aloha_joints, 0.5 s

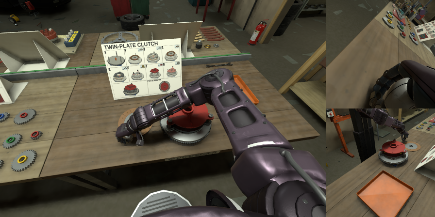R joints 81 19 -117 102 55 -28 29, 412 85 878, -1 0 -100, 28 96 0, 10, tips 13 28 104, 20 50 105, 6 51 105, -8 36 47, -18 35 42. Torso joints 732. Base. Head -13 52. Camera 124 -19 1446, 60 -14 -79, -23 -97 0
[1.415, 0.330, -2.051, 1.774, 0.963, -0.485, 0.503, 0.13, 0.013, 0.028, 0.104, 0.020, 0.050, 0.105, 0.006, 0.051, 0.105, -0.008, 0.036, 0.047, -0.018, 0.035, 0.042, 0.732, 0.000, 0.000, 0.000, -0.231, 0.907]

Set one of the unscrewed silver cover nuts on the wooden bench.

[1.405, 0.329, -2.054, 1.760, 0.961, -0.476, 0.495, 0.00, 0.013, 0.041, 0.100, 0.019, 0.045, 0.103, 0.005, 0.042, 0.101, -0.009, 0.036, 0.046, -0.018, 0.035, 0.042, 0.732, 0.000, 0.000, 0.000, -0.231, 0.907]
